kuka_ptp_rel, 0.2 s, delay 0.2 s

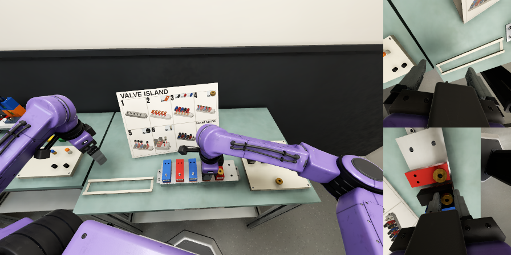R joints 81 19 93 110 -60 -114 -156, 374 23 80, 0 0 -100, -97 -25 0, 31. L joints 135 115 61 132 -36 -146 61, 311 437 148, 0 0 -100, -32 -95 0, 92. Torso joints 719. Base. Head 14 49. Camera 126 19 613, 64 16 -75, 25 -97 0

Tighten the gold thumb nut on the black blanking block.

R: GRIP(0.3)
